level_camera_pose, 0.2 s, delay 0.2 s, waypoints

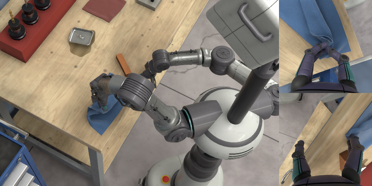R 86 1440 803, -36 93 -6, -89 -36 -27, 83, tips 0 -50 96, 8 48 96, -8 49 97. L -63 1376 668, -2 100 4, 38 5 -93, 0, tips 0 5 96, 8 -1 97, -8 -2 96. Camera 2334, 5 88 47, 100 -5 0
R521860451464593494411464473083t500500500i500500500m500500500 L484844417498600504538505407000t500500500i500500500m500500500

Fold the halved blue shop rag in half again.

R522860451464593494411464472083i500496502 L484849409500600508505508400000t500484491i500512493m500512494
